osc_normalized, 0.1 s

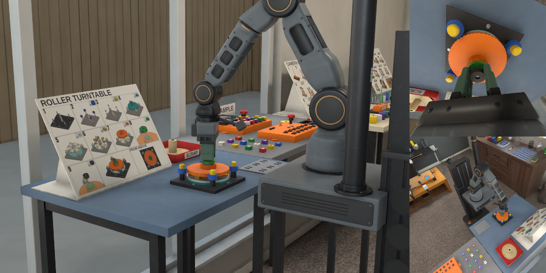R 418 64 86, 0 0 -100, -44 90 0, 26. Base. Camera -470 1409 496, 54 -81 -22, -83 -56 0

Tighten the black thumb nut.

[0.000, 0.000, 0.000, 0.000, 0.000, 0.000, 0.12, 0.000, 0.000, 0.000]
